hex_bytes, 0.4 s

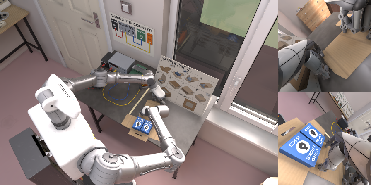R -2 1446 795, 8 98 17, -87 -1 49, 46, tips 12 8 133, 16 94 135, 7 48 80, -10 43 71. L 79 1457 923, 1 100 0, -74 1 68, 24, tips 15 -23 122, 17 -78 123, 6 -47 80, -11 -44 71. Base. Camera 1463, -3 82 57, 100 4 0

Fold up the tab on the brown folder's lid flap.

800800800800800800B238027F47F78008008008008008008008008008098017FB7F2807803C548007F480B800800800800800800800800800800800800
